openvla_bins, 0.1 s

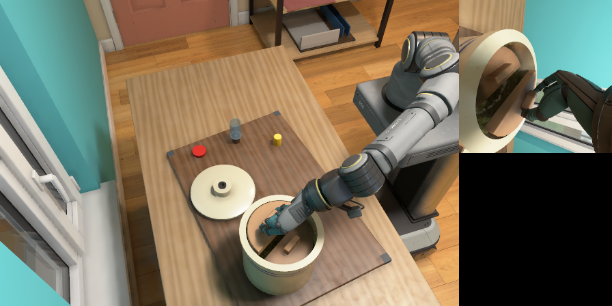R 88 139 844, -44 14 89, -69 58 -43, 26, tips 12 13 104, 12 64 105, 5 38 53. Base. Camera 1742, -5 -62 -78

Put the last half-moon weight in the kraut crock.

128 132 133 128 128 128 33 129 128 129 128 128 128 128 128 128 128 128 128
